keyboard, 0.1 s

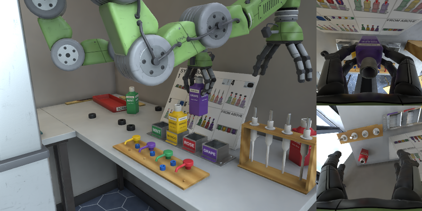R 360 120 747, 0 100 0, -52 0 85, 126, tips 18 -74 147, 18 74 147, -18 74 147, -18 -74 147. L 153 210 969, -1 100 0, 67 1 -74, 50, tips 18 32 146, 18 -34 146, -18 -33 146, -18 33 146. Base. Camera 1220, -1 27 96, 100 3 0

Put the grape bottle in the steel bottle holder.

L> d7 f5 s26 x15
